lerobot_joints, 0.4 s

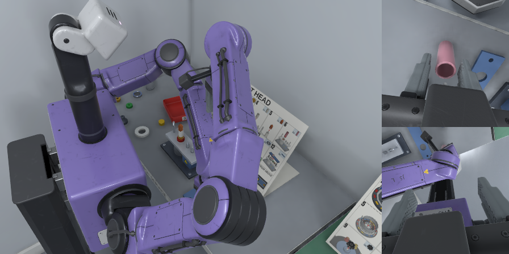R joints 152 37 75 103 9 -129 112, 341 -110 444, 0 0 -100, 0 -100 0, 94. L joints 114 -6 65 103 -51 -70 -45, 326 -104 72, 0 0 -100, -31 95 0, 43. Torso joints 824. Base. Camera 24 -636 1014, 29 65 -70, 91 -41 0
{"right_j1.pos": 152.1, "right_j2.pos": 36.6, "right_j3.pos": 75.1, "right_j4.pos": 103.1, "right_j5.pos": 9.0, "right_j6.pos": -128.5, "right_j7.pos": 111.8, "right_grip.pos": 100, "left_j1.pos": 113.5, "left_j2.pos": -5.8, "left_j3.pos": 64.5, "left_j4.pos": 102.6, "left_j5.pos": -50.7, "left_j6.pos": -69.9, "left_j7.pos": -44.9, "left_grip.pos": 46, "t1.pos": 823.6, "forward.pos": 0.0, "left.pos": 0.0, "turn_left.pos": 0.0}

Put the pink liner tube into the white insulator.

{"right_j1.pos": 152.2, "right_j2.pos": 36.6, "right_j3.pos": 75.1, "right_j4.pos": 103.1, "right_j5.pos": 9.0, "right_j6.pos": -128.6, "right_j7.pos": 111.9, "right_grip.pos": 100, "left_j1.pos": 110.8, "left_j2.pos": -6.9, "left_j3.pos": 62.6, "left_j4.pos": 101.8, "left_j5.pos": -54.4, "left_j6.pos": -67.8, "left_j7.pos": -44.4, "left_grip.pos": 46, "t1.pos": 823.3, "forward.pos": 0.0, "left.pos": 0.0, "turn_left.pos": 0.0}
